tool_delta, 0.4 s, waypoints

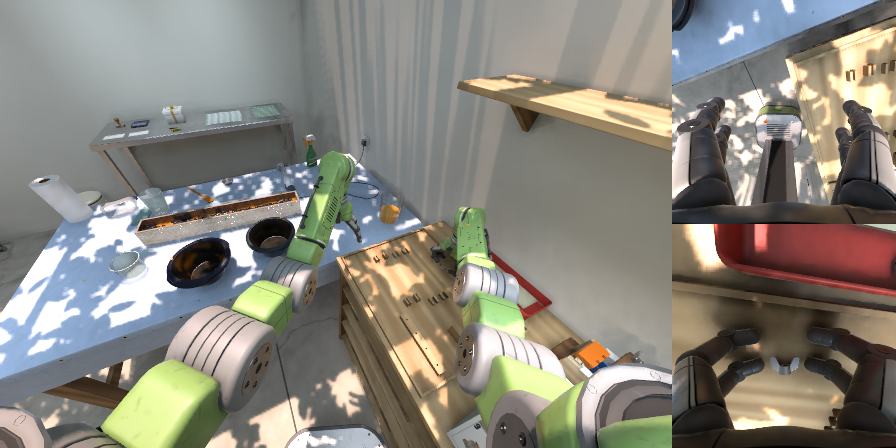R 435 728 533, 4 100 3, 54 0 -84, 44, tips 19 -30 131, 18 30 131, -18 30 130, -18 -30 130. L 2 545 519, 0 100 0, 100 0 6, 126, tips 18 74 147, 18 -74 147, -18 -74 147, -18 74 147. Base. Camera 733, 0 69 73, 100 0 0

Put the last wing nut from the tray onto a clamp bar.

R500501502500500500489t500506500i500495500m500496501r500504501 L500500500500500500500 B500500500
